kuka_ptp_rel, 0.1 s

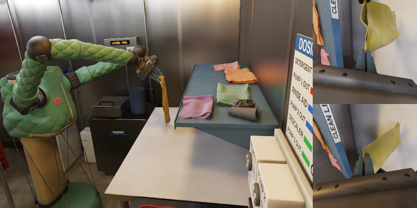R joints 136 24 -125 101 -93 42 -27, 878 15 1251, 68 24 -69, -65 -23 -72, 3. L joints 108 45 -87 108 70 -73 -34, 857 139 1255, 69 -14 -71, -69 14 -71, 3. Torso joints 629. Base. Camera 1328 -1417 1646, -30 89 -34, 95 29 -8

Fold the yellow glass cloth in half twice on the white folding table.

R: GRIP(0.0)
L: GRIP(5.6)
